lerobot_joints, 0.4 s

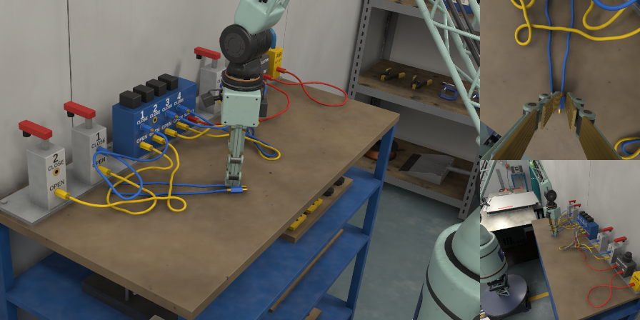R joints 2 33 126 0 21 145, 635 -23 32, 0 0 -100, 55 -84 0, 27. Torso joints 128. Base. Camera -28 1145 823, 42 -77 -48, -85 -52 9
{"j1.pos": 2.2, "j2.pos": 33.4, "j3.pos": 125.8, "j4.pos": -0.1, "j5.pos": 20.5, "j6.pos": 144.8, "grip.pos": 15, "t1.pos": 128.0, "forward.pos": 0.0, "left.pos": 0.0, "turn_left.pos": 0.0}

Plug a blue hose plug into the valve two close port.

{"j1.pos": 2.2, "j2.pos": 33.8, "j3.pos": 125.9, "j4.pos": -0.1, "j5.pos": 20.0, "j6.pos": 144.7, "grip.pos": 14, "t1.pos": 127.9, "forward.pos": -0.1, "left.pos": 0.0, "turn_left.pos": 0.0}
